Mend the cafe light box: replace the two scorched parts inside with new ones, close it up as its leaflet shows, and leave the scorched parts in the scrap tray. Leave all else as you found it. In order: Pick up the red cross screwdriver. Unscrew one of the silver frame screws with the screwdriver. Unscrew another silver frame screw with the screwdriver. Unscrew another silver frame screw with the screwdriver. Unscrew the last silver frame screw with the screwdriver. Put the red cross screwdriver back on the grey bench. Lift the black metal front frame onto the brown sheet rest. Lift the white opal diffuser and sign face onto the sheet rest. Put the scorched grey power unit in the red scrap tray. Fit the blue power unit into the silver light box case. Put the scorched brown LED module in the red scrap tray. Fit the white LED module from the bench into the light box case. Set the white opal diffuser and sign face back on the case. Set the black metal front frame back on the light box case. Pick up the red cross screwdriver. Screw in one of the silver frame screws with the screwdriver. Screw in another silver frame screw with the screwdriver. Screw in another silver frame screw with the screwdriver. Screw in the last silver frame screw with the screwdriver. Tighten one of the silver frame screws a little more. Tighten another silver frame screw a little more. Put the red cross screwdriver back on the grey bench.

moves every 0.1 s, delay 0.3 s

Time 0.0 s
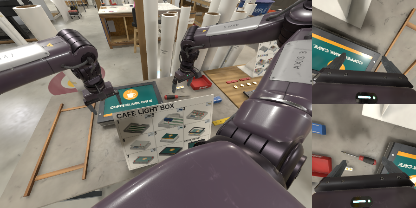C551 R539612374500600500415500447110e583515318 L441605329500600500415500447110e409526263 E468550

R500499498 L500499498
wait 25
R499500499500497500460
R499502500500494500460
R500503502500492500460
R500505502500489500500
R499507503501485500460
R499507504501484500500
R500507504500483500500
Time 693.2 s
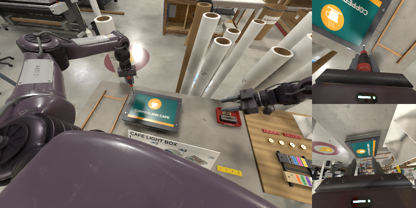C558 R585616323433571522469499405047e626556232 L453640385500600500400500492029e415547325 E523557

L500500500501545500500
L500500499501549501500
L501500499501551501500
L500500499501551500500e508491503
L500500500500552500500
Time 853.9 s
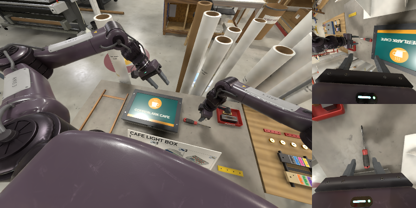C558 R574653326500600501467501406064e609557264 L508603344563575479429566524080e401551316 E523557

R504474497e499475499
R502483498
R501493497
hold
hold
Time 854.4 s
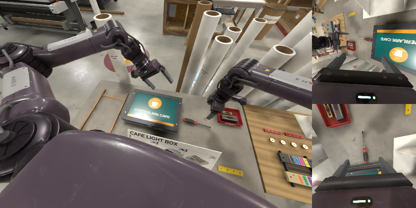C558 R577635325500600500466500406090e611542263 L508603344562576480428565524110e401551316 E523557

hold
hold
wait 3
R500501499
hold
hold
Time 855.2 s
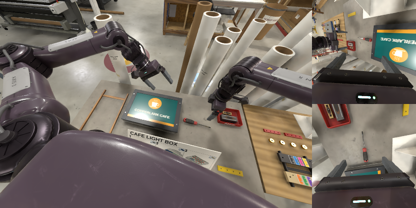C558 R577634324500600500466500406110e611542262 L508604344562576480428565524110e401551316 E523557

hold
hold
hold
hold
hold
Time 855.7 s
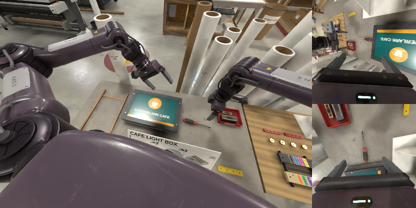C558 R577634324500600500467500406110e610542263 L508604344562576480428565524110e401551316 E523557

hold
hold
hold
hold
hold
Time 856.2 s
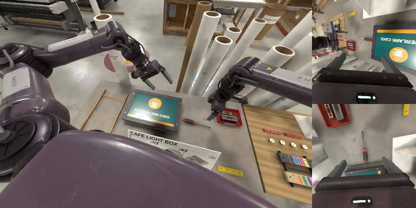C558 R577634324500600500467500406110e610542263 L508604344562576480428565524110e401551316 E523557

done
